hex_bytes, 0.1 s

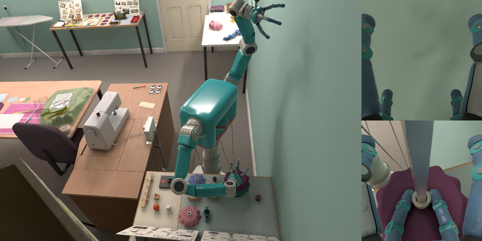R 221 1391 877, 36 52 77, 47 61 -64, 81, tips 0 -73 123, 72 0 123, 0 22 128, -23 0 127. L 391 527 1149, 73 13 -67, -56 -46 -69, 126, tips 0 73 123, 73 0 123, 0 -73 123, -73 0 123. Base. Camera 2326, -8 70 71, 99 11 0

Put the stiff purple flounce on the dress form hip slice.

7F381380C80080080060F800800800800800800800800800800800800800800800800800800000800800800800800800800800800800800800800800800
